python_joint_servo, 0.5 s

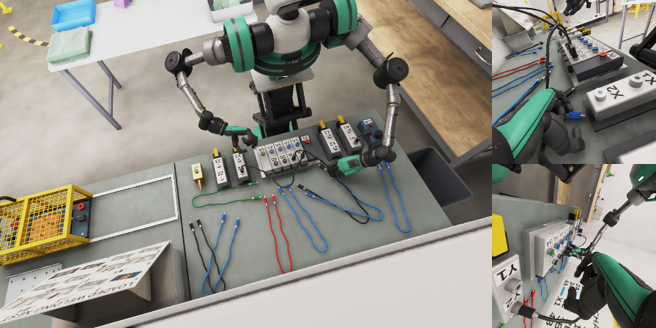R joints -52 53 39 132 -58 43 37, 371 -263 141, 86 23 -46, -26 97 0, 11, tips 18 29 106, 17 65 107, 7 43 74, -10 40 66, -21 39 59. L joints 69 32 -82 62 117 -74 -63, 479 107 0, -36 -1 -93, -3 100 0, 19, tips 17 -23 107, 17 -70 108, 6 -43 74, -10 -40 67, -21 -39 60. Torso joints 281. Base. Camera 863 -331 992, -46 4 -89, 25 96 -9
right.servo_j([-0.900, 0.933, 0.687, 2.307, -1.014, 0.756, 0.651])
right.gripper.move(0.011)
right.move_thumb(0.018, 0.029, 0.106)
right.move_index(0.017, 0.065, 0.107)
right.move_middle(0.007, 0.043, 0.074)
right.move_ring(-0.010, 0.040, 0.066)
right.move_little(-0.021, 0.039, 0.059)
left.servo_j([1.208, 0.553, -1.429, 1.074, 2.037, -1.294, -1.099])
left.gripper.move(0.019)
left.move_thumb(0.017, -0.023, 0.107)
left.move_index(0.017, -0.070, 0.108)
left.move_middle(0.006, -0.043, 0.074)
left.move_ring(-0.010, -0.040, 0.067)
left.move_little(-0.021, -0.039, 0.060)
torso.move(0.281)
base.move(0.000, 0.000, 0.000)

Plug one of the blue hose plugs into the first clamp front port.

right.servo_j([-0.899, 0.934, 0.686, 2.306, -1.014, 0.756, 0.652])
right.move_thumb(0.018, 0.028, 0.106)
right.move_middle(0.006, 0.043, 0.074)
right.move_ring(-0.010, 0.040, 0.065)
right.move_little(-0.020, 0.039, 0.059)
left.servo_j([1.215, 0.523, -1.434, 1.034, 2.033, -1.332, -1.133])
left.gripper.move(0.016)
left.move_thumb(0.017, -0.024, 0.107)
left.move_index(0.017, -0.069, 0.107)
left.move_middle(0.006, -0.044, 0.074)
left.move_ring(-0.010, -0.040, 0.066)
left.move_little(-0.020, -0.039, 0.059)
